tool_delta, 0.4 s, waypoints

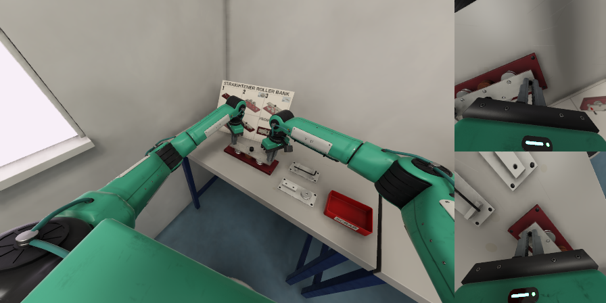R 207 520 506, -1 100 1, -92 0 -38, 9. L 35 520 636, -1 100 1, -35 -1 94, 8. Base. Camera 577, 0 68 73, 100 0 0

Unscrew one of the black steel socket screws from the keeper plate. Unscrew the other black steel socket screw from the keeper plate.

R501502500500500497491 L498500498500499498492 B500500500
